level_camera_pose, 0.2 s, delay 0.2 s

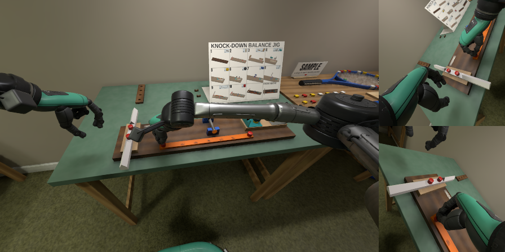R -87 371 304, 0 100 1, -63 0 77, 0, tips 14 45 122, 22 50 125, 5 48 124, -10 43 56, -22 42 51. L -280 284 276, 0 100 0, -43 0 -90, 31, tips 15 -24 124, 24 -70 126, 6 -70 125, -10 -40 66, -21 -39 59. Base. Head -10 36. Camera 432, 2 70 72, 100 -2 0
R478593326500600501437500577000t500500500i500500500m500500500r500500500l500500500 L430571319500600500457500410031t500500500i500500500m500500500r500500500l500500500 B500500500 E500500

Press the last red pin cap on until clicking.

R479591326501600501437500577000t505525487i498485493m500488492l501499501 Lt499501500r500500499
